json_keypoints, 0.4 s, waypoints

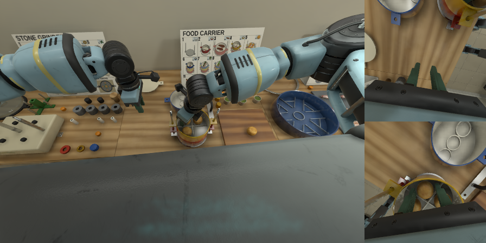R 422 -52 90, 14 13 -98, 70 -71 0, 48. L 470 133 147, 0 0 -100, -100 5 0, 27. Base. Head -6 60. Camera 149 -7 556, 49 -5 -87, -10 -99 0
{"right": {"points": [405.5, -68.5, 207.5, 398.2, -28.2, 89.7, 446.0, -76.6, 89.8]}, "left": {"points": [469.6, 132.9, 266.8, 446.2, 134.2, 146.8, 493.5, 131.9, 146.9]}, "base": [0.0, 0.0, 0.000], "head": [-0.101, 1.051]}

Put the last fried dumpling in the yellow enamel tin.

{"right": {"points": [404.6, -68.5, 222.5, 397.3, -28.2, 104.7, 445.1, -76.5, 104.8]}, "left": {"points": [469.6, 132.6, 267.0, 446.1, 134.0, 147.0, 493.4, 131.7, 147.0]}, "base": [0.0, 0.2, 0.000], "head": [-0.099, 1.050]}
